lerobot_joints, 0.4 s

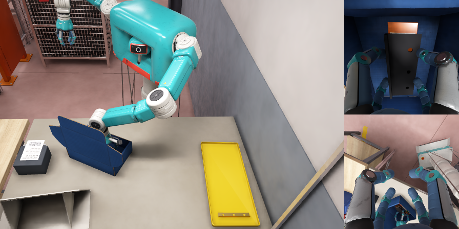R joints 53 103 -39 141 103 -83 -63, 297 -355 328, 13 0 -99, -49 87 -7, 39, tips 0 -26 123, 27 0 123, 0 26 123, -26 0 123. L joints 71 40 -92 82 -97 64 124, 480 194 55, 0 1 -100, 41 91 0, 71, tips 0 42 123, 41 0 123, 0 -42 123, -43 0 123. Torso joints 597. Base. Camera 858 901 1061, -55 -46 -70, -69 72 7
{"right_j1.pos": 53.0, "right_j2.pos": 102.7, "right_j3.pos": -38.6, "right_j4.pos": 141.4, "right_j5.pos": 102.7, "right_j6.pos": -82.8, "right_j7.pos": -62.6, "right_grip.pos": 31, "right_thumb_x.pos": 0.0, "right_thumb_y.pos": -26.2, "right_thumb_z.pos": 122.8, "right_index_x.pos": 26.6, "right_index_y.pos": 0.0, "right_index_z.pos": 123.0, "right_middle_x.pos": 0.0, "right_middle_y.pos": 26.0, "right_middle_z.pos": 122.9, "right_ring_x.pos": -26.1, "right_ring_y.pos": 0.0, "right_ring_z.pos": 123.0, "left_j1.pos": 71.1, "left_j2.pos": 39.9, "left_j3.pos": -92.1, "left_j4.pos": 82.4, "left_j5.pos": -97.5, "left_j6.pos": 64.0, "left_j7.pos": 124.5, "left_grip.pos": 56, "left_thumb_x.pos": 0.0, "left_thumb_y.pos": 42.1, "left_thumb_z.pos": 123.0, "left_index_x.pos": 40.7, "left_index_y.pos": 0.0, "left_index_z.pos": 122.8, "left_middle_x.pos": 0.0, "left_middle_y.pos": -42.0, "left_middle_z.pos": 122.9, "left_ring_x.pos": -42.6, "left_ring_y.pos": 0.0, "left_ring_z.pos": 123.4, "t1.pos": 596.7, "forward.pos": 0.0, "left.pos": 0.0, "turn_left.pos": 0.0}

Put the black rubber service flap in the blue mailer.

{"right_j1.pos": 53.0, "right_j2.pos": 102.6, "right_j3.pos": -38.6, "right_j4.pos": 141.4, "right_j5.pos": 102.7, "right_j6.pos": -82.8, "right_j7.pos": -62.6, "right_grip.pos": 31, "right_thumb_x.pos": 0.0, "right_thumb_y.pos": -26.3, "right_thumb_z.pos": 122.8, "right_index_x.pos": 25.9, "right_index_y.pos": 0.0, "right_index_z.pos": 122.9, "right_middle_x.pos": 0.0, "right_middle_y.pos": 26.2, "right_middle_z.pos": 122.9, "right_ring_x.pos": -26.1, "right_ring_y.pos": 0.0, "right_ring_z.pos": 122.9, "left_j1.pos": 70.8, "left_j2.pos": 39.7, "left_j3.pos": -92.3, "left_j4.pos": 82.1, "left_j5.pos": -97.7, "left_j6.pos": 63.7, "left_j7.pos": 124.5, "left_grip.pos": 62, "left_thumb_x.pos": 0.0, "left_thumb_y.pos": 46.3, "left_thumb_z.pos": 123.1, "left_index_x.pos": 44.9, "left_index_y.pos": 0.0, "left_index_z.pos": 123.1, "left_middle_x.pos": 0.0, "left_middle_y.pos": -46.1, "left_middle_z.pos": 123.2, "left_ring_x.pos": -47.0, "left_ring_y.pos": 0.0, "left_ring_z.pos": 123.6, "t1.pos": 596.8, "forward.pos": 0.2, "left.pos": 0.0, "turn_left.pos": 0.0}
